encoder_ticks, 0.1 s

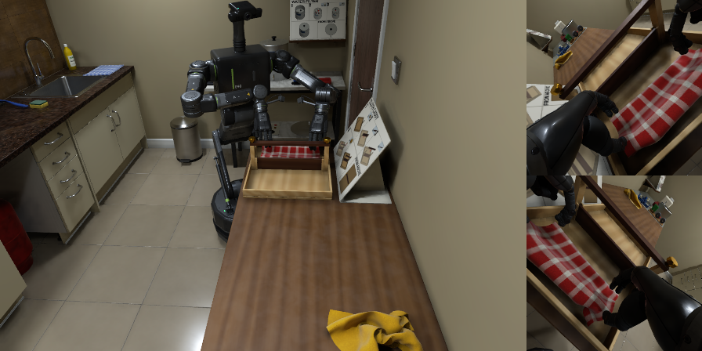R joints 86 20 -87 109 48 -98 96, 470 -19 70, -5 1 -100, 98 -19 -5, 43, tips 15 19 124, 24 77 125, 6 77 125, -10 40 66, -21 39 59. L joints 62 35 -45 89 61 -78 0, 577 173 69, -4 3 -100, -79 60 5, 48, tips 15 -16 124, 23 -78 125, 6 -79 125, -10 -40 65, -22 -39 59. Torso joints 248. Base. Camera 1888 -481 833, -81 25 -54, 32 95 -4
3026,2277,1060,3287,2598,937,3144,43,15,19,124,24,77,125,6,77,125,-10,40,66,-21,39,59,2750,2449,1539,3061,2743,1166,2050,48,15,-16,124,23,-78,125,6,-79,125,-10,-40,65,-22,-39,59,248,0,0,2048

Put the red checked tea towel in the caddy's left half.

3026,2280,1060,3278,2595,945,3136,43,15,18,124,24,76,125,6,76,125,-10,40,66,-21,39,59,2753,2442,1537,3053,2737,1171,2048,49,15,-17,124,23,-77,125,6,-78,125,-10,-41,66,-22,-39,60,248,0,0,2048
